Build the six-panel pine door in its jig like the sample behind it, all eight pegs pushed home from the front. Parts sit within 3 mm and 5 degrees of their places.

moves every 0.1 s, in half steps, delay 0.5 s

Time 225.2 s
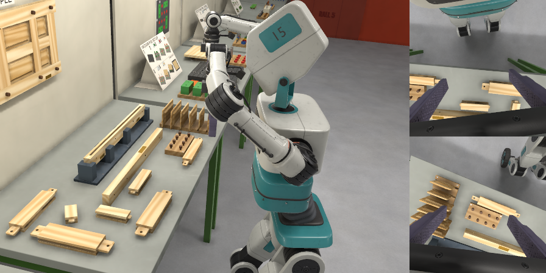C526 R516654704500600500500500400128e589604705 L518659594500600500500500400128e522605520

hold
R500494500 L500494500
R500480500e500482500 L500480500e500482500
R500464500e500464500 L500464500e500464500
R500454500e500456500 L500454500e500456500
R500452500e499456497 L500452500e502456501
R500456500e499458497 L500456500e502458501
R500466500e502462501 L500466500e498462499
R500482500e503472504 L500482500e496472498
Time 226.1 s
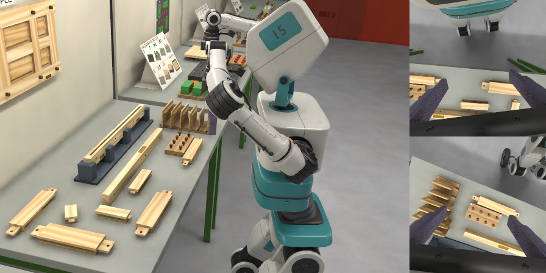C526 R516651704500600500500500400128e589603705 L518655594500600500500500400128e523603520

hold
R500500500
hold
hold
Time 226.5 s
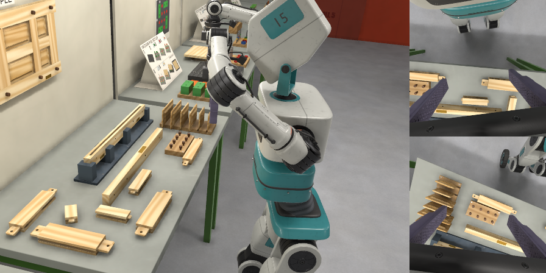C526 R516640704500600500500500400128e589593705 L518645594500600500500500400128e523593520

hold
R499500502
R499506511502502501500
R499518527506506506500
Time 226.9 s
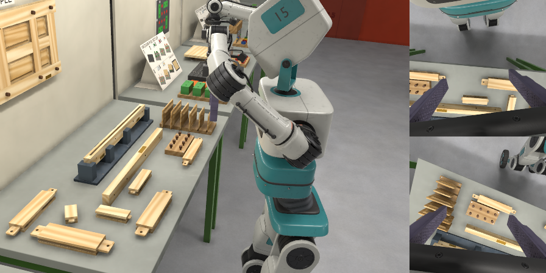C526 R516639704500600500500500400128e589590705 L518644594500600500500500400128e522590520

R498528542510510507500
R498538554512514511500
R496550563516514513500
R493558569517514516500
R488564569517512518500e532544521
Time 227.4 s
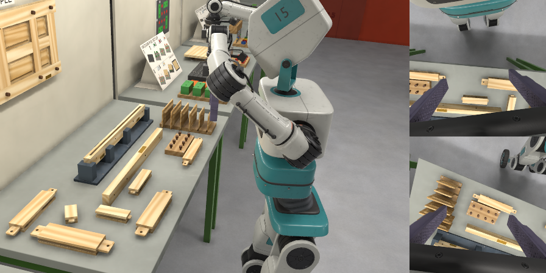C526 R516640704500600500499500400128e589590705 L518644594500600500500500400128e522590520

R480570562519508519500e528552524
R471572550520502522500e523558524
R459568535518498526500e519560524
R447562515517492527500e513562523
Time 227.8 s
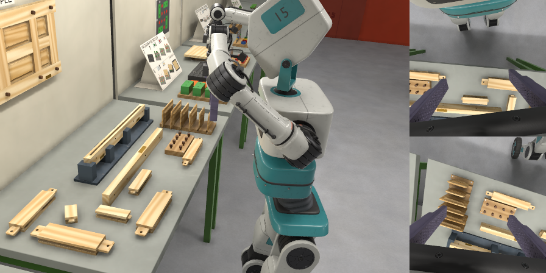C526 R515648716492599510490509401128e595596709 L518644594500600500500500400128e522590520

R437556491516484529500e503560520
R428546468513480530500e499558518 L500500500
R425532449511476531500e492554516
R428520434507474529500e492546514
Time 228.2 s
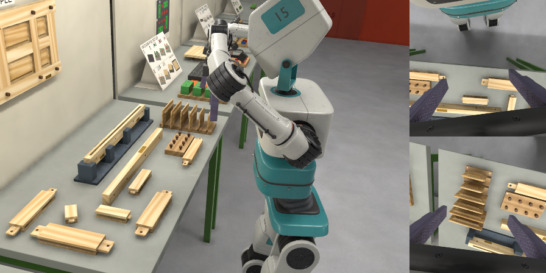C526 R511663729478595524481520404128e601607714 L518644594500600500500500400128e522590520

R433510426505474528500e487538511
R443502424504474527500e489536508
R455496428502476522500e490526506
R467494439500480516500e491516504
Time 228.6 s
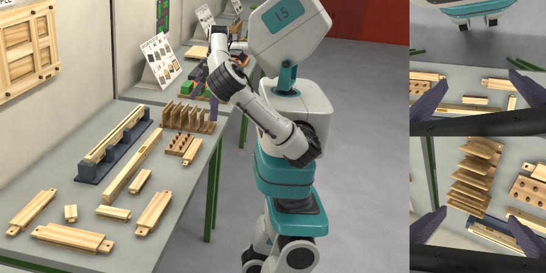C526 R497676728456584531486527405128e602620719 L518644594500600500500500400128e522590520

R479496455501486512500e492512502
R488496476501492507500e499506502
Re500500500
hold
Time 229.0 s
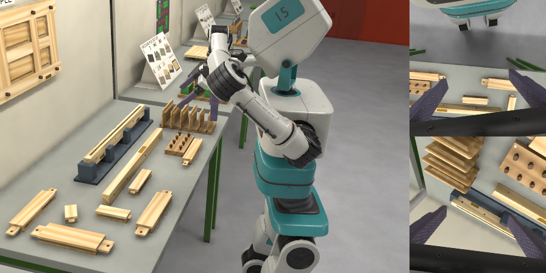C526 R483679713434571523499530405128e599630721 L518644594500600500500500400128e522590520

R500500500
hold
hold
L502500501501500498500
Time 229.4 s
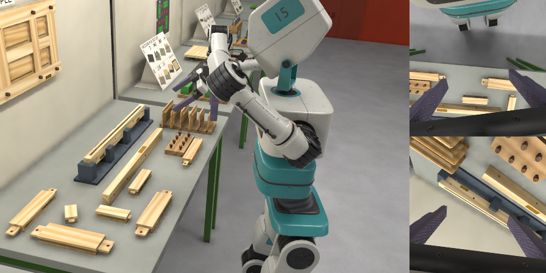C526 R478678702425564516507531405128e597633722 L518644594500600500500500400128e522590520

L504502505504500497500
L506502510509498496500
L510502515513496493500e500502484
L515502522517496489500e501500480
L520502527521494486500e499504477
L522500530525492484500e497510471
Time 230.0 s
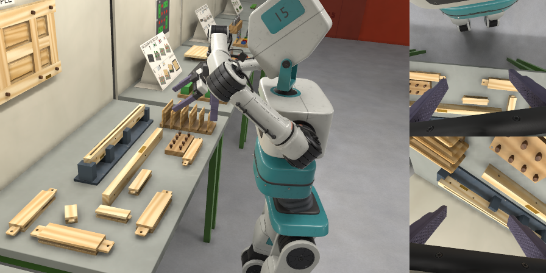C526 R478678702425564516507531405128e597632722 L519644594501600501500501400128e522590520

L524496536528490481500e496512469
L527490539533488477500e498512465
L527480542537486474500e499514459
L524472545537484472500e500518457
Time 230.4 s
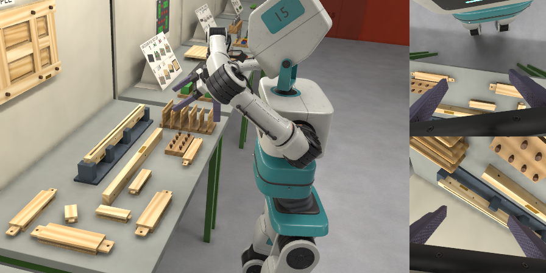C526 R478678702425564516507531405128e597632722 L521645598507599512503512401128e522591517

L518462546541480470500e501520455
L512452545543474466500e501522451
L502442542544470465500e503524447
L489432537545468463500e508524447
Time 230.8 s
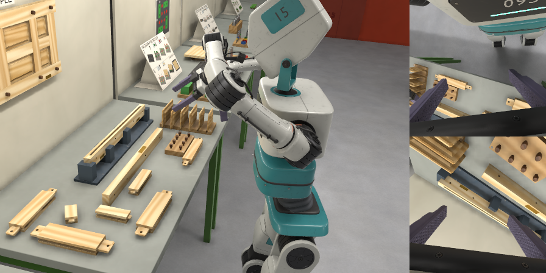C526 R477678702425564516507531405128e597632722 L527643607520592535515532407128e522593510

L473426529546464461500e511528445
L454422518547458459500e512532443
L436422504546454457500e515534442
L419426491546452457500e519532444
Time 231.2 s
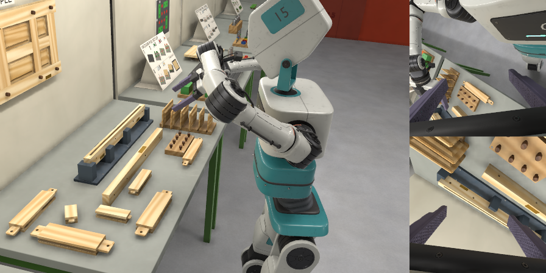C526 R477678702425564516507531405128e597632722 L530634617530570565540553425128e522597501

L401436474542448455500
L384450454541444454500
L375470433539440453500
L371492415534438453500
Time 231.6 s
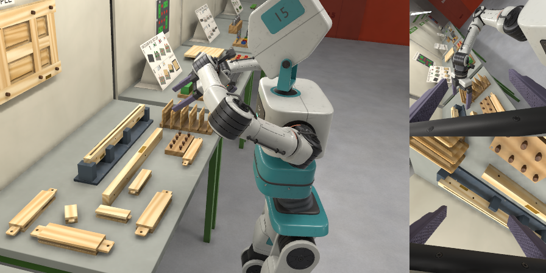C526 R477678702425564516507531405128e597632722 L523617622521533592574556462128e524602489

L373514398530438453500e533532454
L380536381528436452500e534540453
L389562368524436451500e538534459
L406582357518436453500e540530463
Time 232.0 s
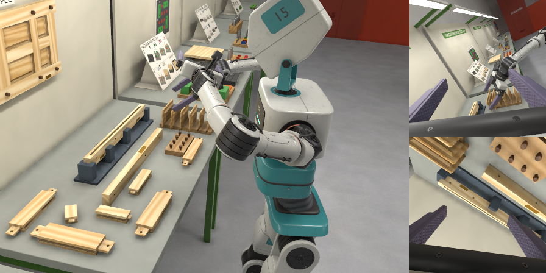C526 R477678702425564516507531405128e597632722 L500605614487500599595529513128e529610477

L425596348514436453500e541530465
L434602326512432452500e545530467
L438596290511426454500e554532468
L450594258509422453500
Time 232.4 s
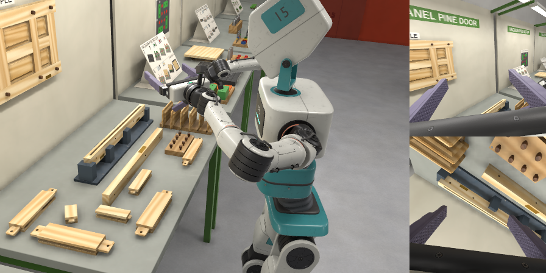C526 R477678702425564516507531405128e597632722 L473610590441493580580487558128e537618466

L479598251509422450500
L517602269509428450500
L550600297509438450500
L574594328509446450500
